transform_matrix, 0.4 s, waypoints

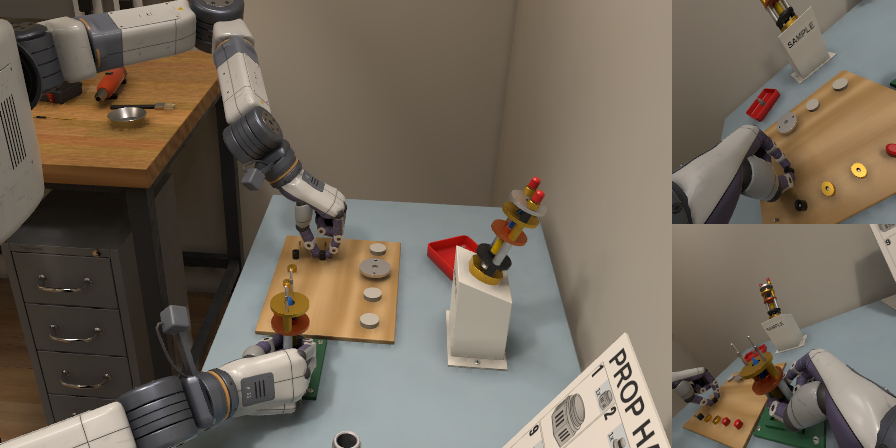R 539 -107 864, 5 93 -36, 99 -1 12, 7, tips 22 31 124, 17 63 125, 6 43 72, -10 40 64, -21 39 58. L 547 163 845, 2 0 -100, -100 0 -2, 0, tips 15 -37 124, 16 -58 125, 7 -44 66, -10 -41 58, -21 -40 53. Base. Camera 677 -840 1475, -9 86 -50, 99 11 1
right matrix: -0.108 0.993 0.053 0.539 0.360 -0.010 0.933 -0.107 0.927 0.120 -0.356 0.864; gripper: 0.007; thumb: 0.022 0.031 0.124; index: 0.017 0.063 0.125; middle: 0.006 0.043 0.072; ring: -0.010 0.040 0.064; little: -0.021 0.039 0.058
left matrix: 0.001 -1.000 0.022 0.547 -1.000 -0.001 -0.002 0.163 0.002 -0.022 -1.000 0.845; gripper: 0.000; thumb: 0.015 -0.037 0.124; index: 0.016 -0.058 0.125; middle: 0.007 -0.044 0.066; ring: -0.010 -0.041 0.058; little: -0.021 -0.040 0.053
base: 0.000 0.000 0.000

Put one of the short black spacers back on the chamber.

right matrix: -0.094 0.995 0.043 0.539 0.375 -0.005 0.927 -0.106 0.922 0.103 -0.373 0.851; gripper: 0.008; thumb: 0.015 0.030 0.124; index: 0.015 0.063 0.125
left matrix: 0.001 -1.000 0.020 0.549 -1.000 -0.001 -0.002 0.163 0.002 -0.020 -1.000 0.869; thumb: 0.016 -0.048 0.120; index: 0.018 -0.047 0.121; middle: 0.007 -0.045 0.063; ring: -0.011 -0.042 0.056; little: -0.021 -0.041 0.052
